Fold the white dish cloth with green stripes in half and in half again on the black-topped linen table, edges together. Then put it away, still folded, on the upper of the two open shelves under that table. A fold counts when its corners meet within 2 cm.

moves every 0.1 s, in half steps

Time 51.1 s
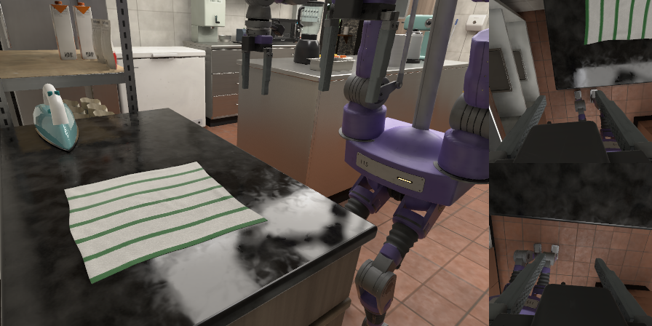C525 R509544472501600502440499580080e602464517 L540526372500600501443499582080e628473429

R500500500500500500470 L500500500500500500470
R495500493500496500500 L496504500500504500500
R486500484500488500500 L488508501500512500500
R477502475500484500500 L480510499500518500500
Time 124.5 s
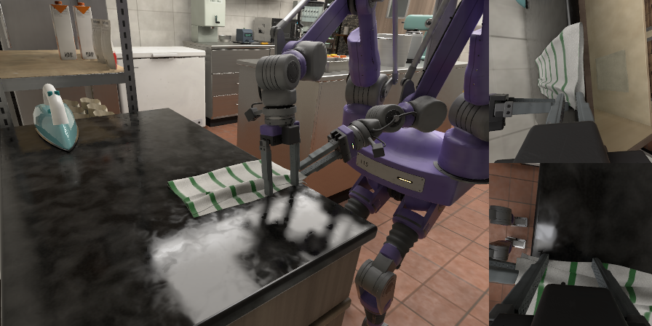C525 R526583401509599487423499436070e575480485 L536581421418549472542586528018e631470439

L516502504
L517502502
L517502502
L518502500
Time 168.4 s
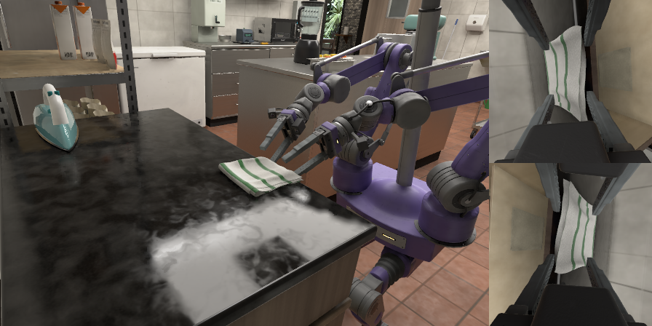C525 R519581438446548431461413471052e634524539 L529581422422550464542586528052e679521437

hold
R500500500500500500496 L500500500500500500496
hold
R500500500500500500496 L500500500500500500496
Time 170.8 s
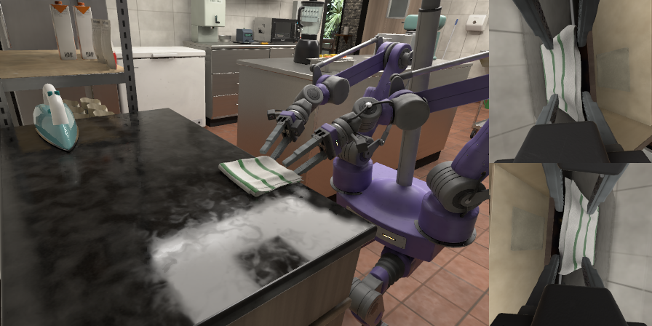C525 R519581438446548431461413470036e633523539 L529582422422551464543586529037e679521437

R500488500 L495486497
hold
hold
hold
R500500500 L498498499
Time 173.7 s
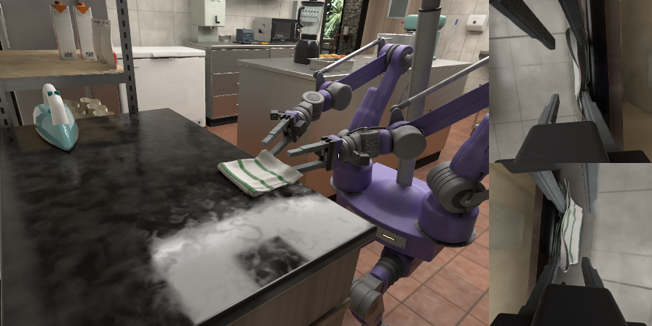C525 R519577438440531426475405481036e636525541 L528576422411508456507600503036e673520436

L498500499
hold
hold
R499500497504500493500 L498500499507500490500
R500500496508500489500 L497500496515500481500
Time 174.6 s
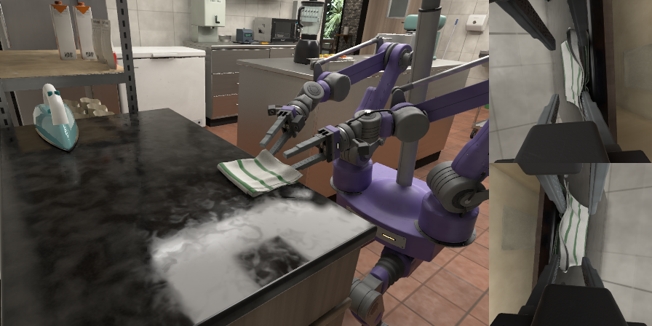C525 R518577437445545430463411472036e633524539 L527576421415531459527595517036e679521436

R498500499510500485500 L496502498517500477500
R497500501509500487500 L496502498515500481500
R497500501506500492500 L498500499508500489500
L500500500503500495500
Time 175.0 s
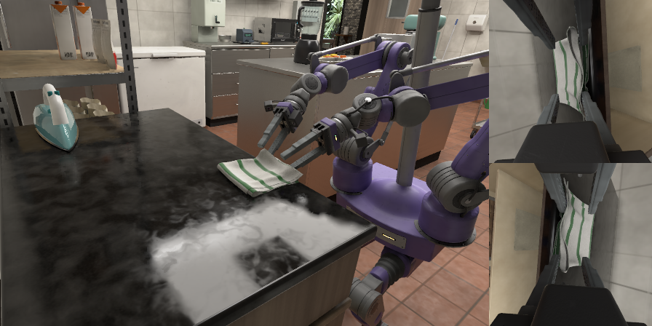C525 R517577437449554433455417467036e631523537 L526577420420547462539588526036e679521437

hold
hold
R502502501500500500496 L502502501500500500496
R504504502 L504504500
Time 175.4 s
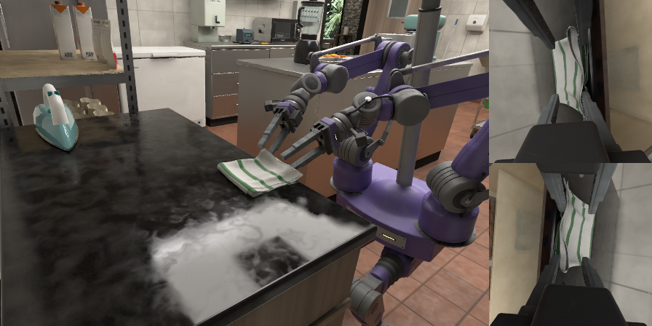C525 R518577437449554433455417466033e631523537 L527577421420548463540588526036e679521437

R504506502500500500496 L504504500
R504506502500500500496 L504504502500500500496
R502506501500500500496 L502506501
R502506501500500500496 L502506501500500500496
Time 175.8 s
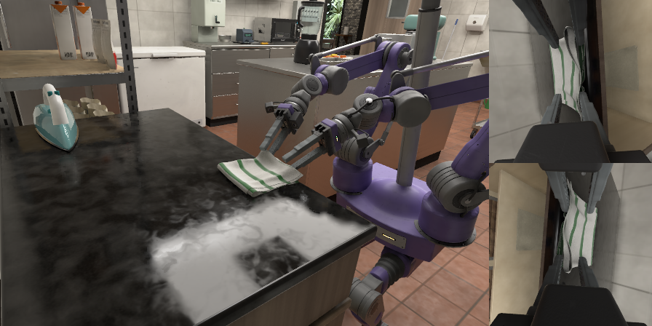C525 R518578438449554433455417466025e632523538 L527578421420548463540588526028e679521437

R504504502500500500496 L502506501
R503504504500500500496 L501504503500500500496
R503504504500500500496 L501504503
R504504502500500500496 L502506501500500500496
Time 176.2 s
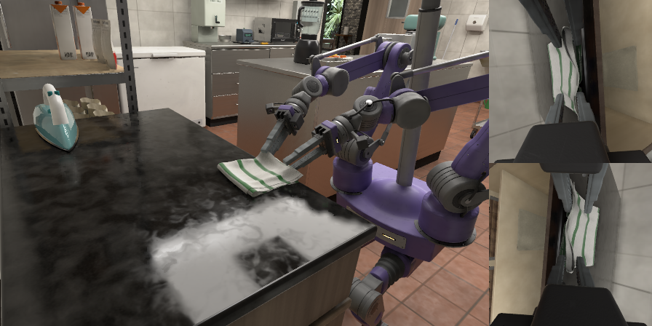C525 R519579438449554433455417466017e632523538 L528579421420547463540588526020e679521437

R504504502500500500496 L504506502
R504504502500500500496 L504504502500500500496
R502504501500500500496
L500502500500500500497
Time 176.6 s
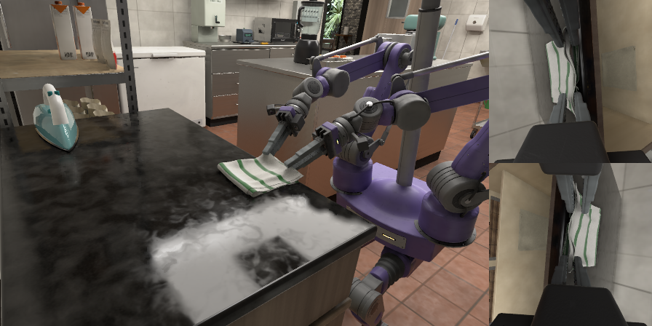C525 R520580439449554433455417466010e633523539 L528580421420547463540588526012e679521437

R500500500500500500497
L500500500500500500497
hold
hold
hold
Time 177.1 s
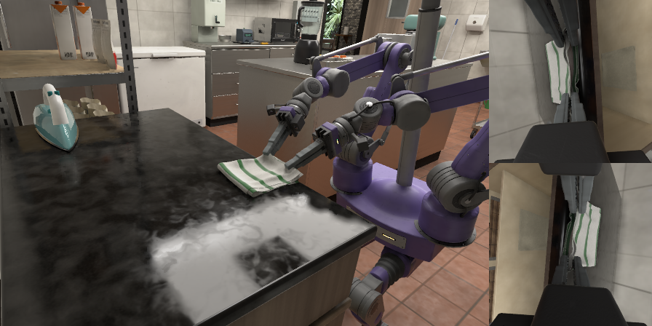C525 R520580439449554433455417466008e633523539 L528580421420547463540588526003e679521437

L500500500500500500497
hold
hold
L500500500500500500505
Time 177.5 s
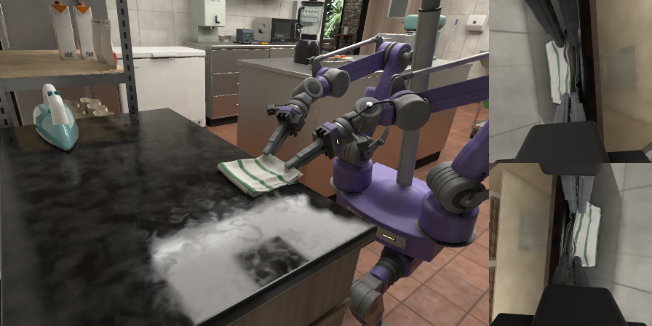C525 R520580439449554433455417466008e633523539 L528580421420547463540588526002e679521437

hold
hold
R504500502 L503500504
R506500505 L506502505
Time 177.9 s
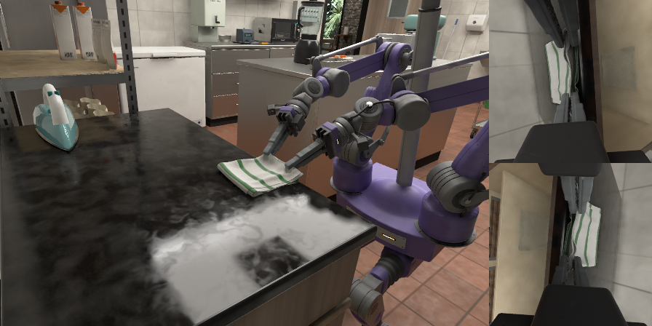C525 R520580439449554433455417466008e633523539 L528580422420547463540588526002e680521437

R508502506 L510502507
R508502506 L511502508
R510502507 L511502508
R510500507 L511500508
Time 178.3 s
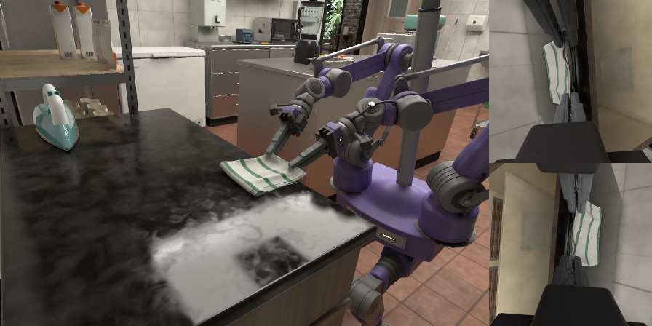C525 R522581441449554433455417466008e635525540 L531581424420547463540588526002e682522436

R510500507 L511500508
R508500506 L510500507
hold
hold
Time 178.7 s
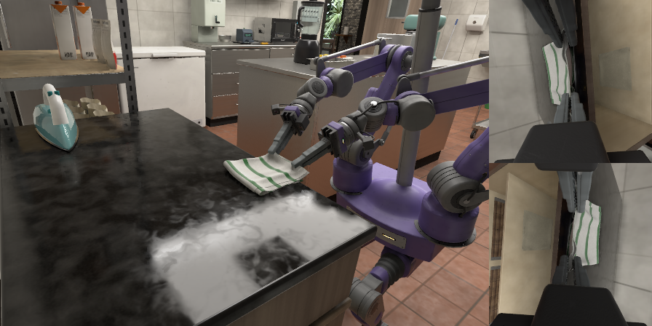C525 R523580442449554433455417466008e637526541 L533580425420547463540588526002e684523435

hold
R499488497 L498490499
R497478496 L495480497
R492474494 L492476494
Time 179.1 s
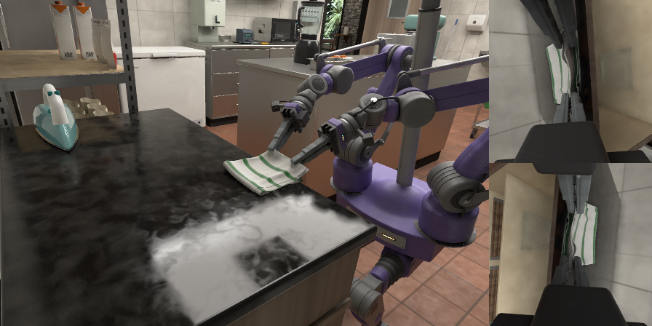C525 R523577441449554433455417466008e637525541 L532578424420548463540588526002e684523435

R487474491 L488474489
R481472488 L481474485
R475470487 L473474482
R471470482 L468472479
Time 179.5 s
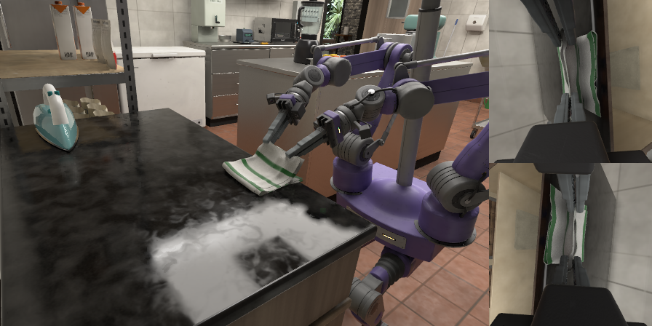C525 R518571438449554433455417466008e634524539 L527572421420548463540588526002e681522436

R470470480 L468470479
R471466478 L473468479
R472464476 L473466482499500502500
R472468476 L474468480
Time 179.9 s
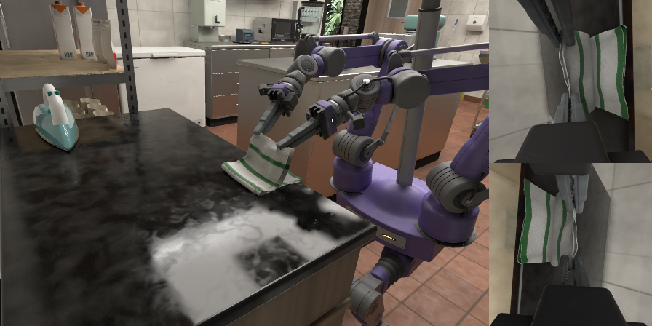C525 R512564433449555433455417466008e627521534 L521565417420547463540588526002e676520438

R472472476 L473470479
R472478476 L473476479
R469484477 L471482478
R468488479 L472486476
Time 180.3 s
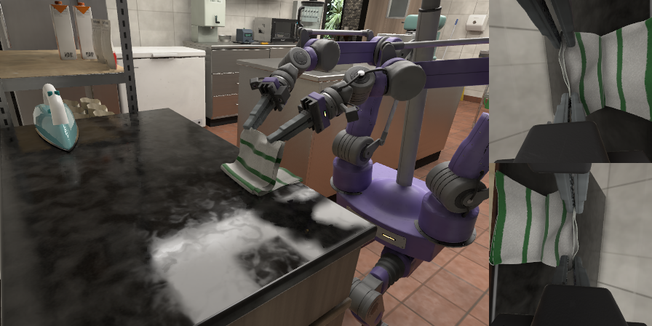C525 R505559428449555433455417466008e620519530 L515560412420547462540588526002e670519439

R472492481 L474490477
R478494482 L476492481
R482498486 L481494485
R493504496 L494502495
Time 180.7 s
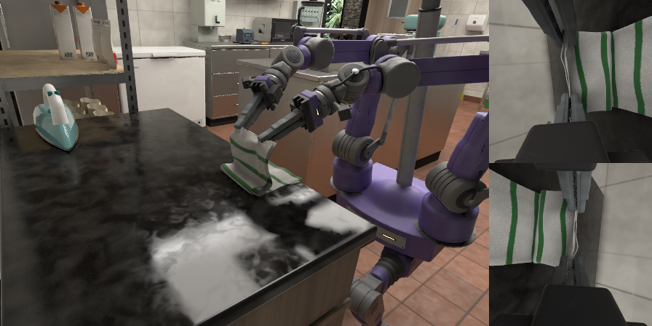C525 R501559425449554433455417466008e615518526 L510559408420547462540588526002e665518440

R508510506 L508508506
R518514514 L518512514
R521516516 L520518517
R521520516 L520520517
